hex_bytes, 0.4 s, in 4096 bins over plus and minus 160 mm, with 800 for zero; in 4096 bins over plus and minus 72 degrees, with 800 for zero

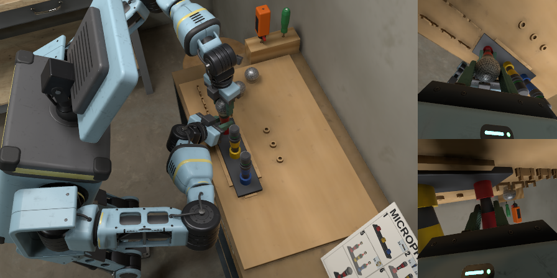R -25 1215 886, 63 46 63, -71 1 70, 28. L -28 1133 884, 0 100 1, 65 1 -76, 49. Base. Camera 1291, -5 83 56, 100 6 0

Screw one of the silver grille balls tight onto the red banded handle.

800800800800800800D677FC8068048047FACEDA46800800800
